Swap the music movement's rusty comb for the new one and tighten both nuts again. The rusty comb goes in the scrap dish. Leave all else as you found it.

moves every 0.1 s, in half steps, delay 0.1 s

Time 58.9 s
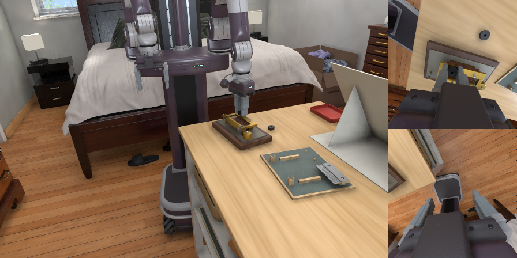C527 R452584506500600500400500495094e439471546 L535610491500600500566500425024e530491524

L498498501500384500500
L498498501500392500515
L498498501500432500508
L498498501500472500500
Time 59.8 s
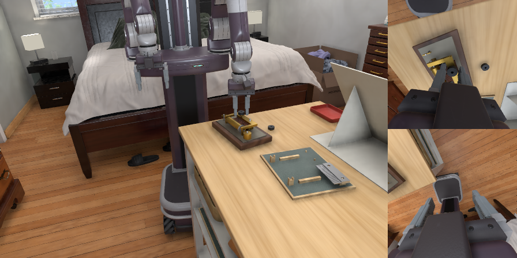C527 R452584506500600500400500495094e439471546 L534610491500600500599500488032e530491524

hold
L500500500500548500500
L500500500500594500500
L498498501500614500500
L499498503500614500500
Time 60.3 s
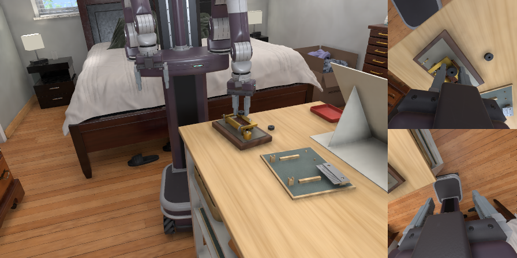C527 R452584506500600500400500495094e439471546 L535610490500600500586500448032e530492524

L499498503500616500500
L499498503501616502500
L498498501501616502500
L498498501500614500500
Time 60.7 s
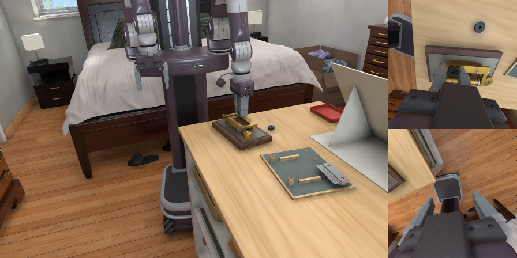C527 R452584506500600500400500495094e439471546 L534610491500600500519500402032e530492524

L498498501500614500500
L501498502500616500500
L501498502500616500500
L499498503500616500500
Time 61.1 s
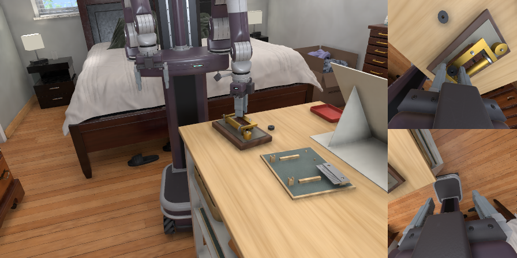C527 R452584506500600500400500495094e439471546 L534610491500600500432500426032e530491524

L499498503500616500500
L499498503500616500500
L501500502500614500500
L500500500500614500500
